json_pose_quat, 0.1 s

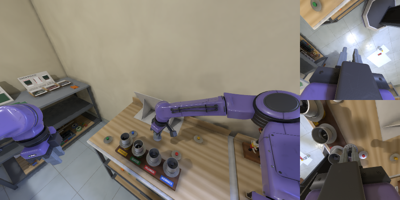R 498 -123 196, 11 8 -99, 60 -80 0, 14. L 392 298 303, 0 0 -100, -99 -14 0, 21. Base. Camera 137 -15 713, 80 -14 -58, -18 -98 0
{"right": {"position": [0.498, -0.123, 0.196], "rotation": [0.022, -0.946, -0.317, -0.064], "gripper": 0.014}, "left": {"position": [0.392, 0.298, 0.303], "rotation": [0.002, -0.756, 0.654, 0.000], "gripper": 0.021}, "base": [0.000, 0.000, 0.000]}

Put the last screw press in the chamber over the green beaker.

{"right": {"position": [0.494, -0.049, 0.199], "rotation": [0.031, -0.912, -0.404, -0.064], "gripper": 0.000}, "left": {"position": [0.391, 0.298, 0.303], "rotation": [0.002, -0.756, 0.654, -0.001]}}
